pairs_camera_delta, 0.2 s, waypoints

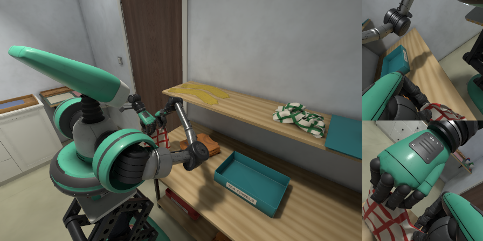R -126 39 1034, 0 85 52, -85 -28 45, 1, tips 16 30 124, 21 46 124, 2 46 125, -13 47 122, -28 49 110. L -196 81 969, 2 87 49, -76 -31 57, 0, tips 15 -33 124, 20 -49 125, 4 -47 125, -13 -48 121, -28 -49 109. Base. Camera 786, -1 -86 -51

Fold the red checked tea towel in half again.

R: position x=+32 y=+21 z=-21 rotation rx=-0.3 ry=-0.1 rz=+0.0 grip=-1 thumb thumb_x=+3 thumb_y=+28 thumb_z=-12 index index_x=-2 index_y=-14 index_z=-7 middle middle_x=+3 middle_y=-8 middle_z=-4 ring ring_x=+0 ring_y=+0 ring_z=+0 little little_x=+0 little_y=+0 little_z=+0 | L: position x=+31 y=+21 z=-21 rotation rx=+0.1 ry=+0.0 rz=-0.2 grip=-1 thumb thumb_x=+3 thumb_y=-28 thumb_z=-12 index index_x=-1 index_y=+14 index_z=-7 middle middle_x=+0 middle_y=+9 middle_z=-5 ring ring_x=+0 ring_y=+0 ring_z=+0 little little_x=+0 little_y=+0 little_z=-1 | base forward=+0 left=+0 turn_left=+0.0
